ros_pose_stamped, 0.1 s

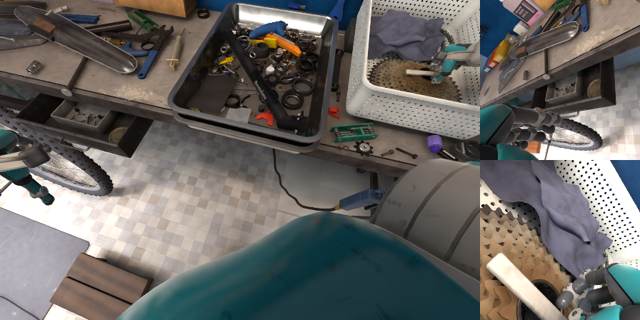R 228 -589 74, 7 -7 -100, 70 -71 9, 7, tips 11 19 71, 12 43 71, 4 29 48, -7 27 43, -14 26 38. L 314 127 152, 0 0 -100, -100 0 0, 63, tips 10 8 81, 14 -69 82, 3 -70 83, -8 -70 80, -19 -69 68. Camera 103 -33 379, 42 -23 -88, -49 -87 0
right_pose: {position: {x: 0.2276, y: -0.5888, z: 0.0741}, orientation: {x: 0.924, y: 0.380, z: 0.018, w: 0.043}}
right_gripper: {position: 0.0072}
right_thumb: {thumb_x: 0.0108, thumb_y: 0.0187, thumb_z: 0.0709}
right_index: {index_x: 0.0116, index_y: 0.0425, index_z: 0.0711}
right_middle: {middle_x: 0.0042, middle_y: 0.0291, middle_z: 0.0478}
right_ring: {ring_x: -0.0068, ring_y: 0.0266, ring_z: 0.0425}
right_little: {little_x: -0.0140, little_y: 0.0260, little_z: 0.0383}
left_pose: {position: {x: 0.3135, y: 0.1271, z: 0.1520}, orientation: {x: -0.707, y: 0.707, z: 0.002, w: 0.000}}
left_gripper: {position: 0.0634}
left_thumb: {thumb_x: 0.0099, thumb_y: 0.0076, thumb_z: 0.0813}
left_index: {index_x: 0.0139, index_y: -0.0694, index_z: 0.0821}
left_middle: {middle_x: 0.0027, middle_y: -0.0698, middle_z: 0.0827}
left_ring: {ring_x: -0.0083, ring_y: -0.0702, ring_z: 0.0802}
left_little: {little_x: -0.0186, little_y: -0.0687, little_z: 0.0676}

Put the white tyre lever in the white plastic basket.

right_pose: {position: {x: 0.2277, y: -0.5890, z: 0.0737}, orientation: {x: 0.924, y: 0.380, z: 0.018, w: 0.044}}
right_gripper: {position: 0.0000}
right_thumb: {thumb_x: 0.0116, thumb_y: 0.0234, thumb_z: 0.0696}
right_index: {index_x: 0.0126, index_y: 0.0385, index_z: 0.0702}
right_middle: {middle_x: 0.0042, middle_y: 0.0286, middle_z: 0.0463}
right_ring: {ring_x: -0.0069, ring_y: 0.0270, ring_z: 0.0406}
right_little: {little_x: -0.0144, little_y: 0.0261, little_z: 0.0369}
left_pose: {position: {x: 0.3135, y: 0.1272, z: 0.1521}, orientation: {x: -0.707, y: 0.707, z: 0.001, w: 0.000}}
